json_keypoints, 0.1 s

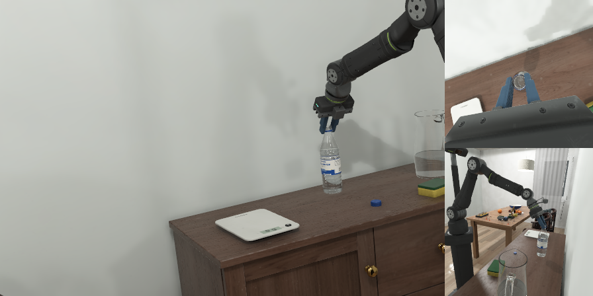R 503 537 1021, 44 37 -82, 64 -77 0, 25. Camera -1491 32 1421, 90 39 -20, 37 -92 -12
{"arm": {"points": [451.2, 493.0, 1120.0, 489.1, 554.0, 1021.4, 517.8, 519.7, 1021.3]}}

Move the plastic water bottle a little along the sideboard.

{"arm": {"points": [441.3, 486.4, 1111.1, 486.9, 537.9, 1012.4, 499.8, 522.6, 1012.3]}}
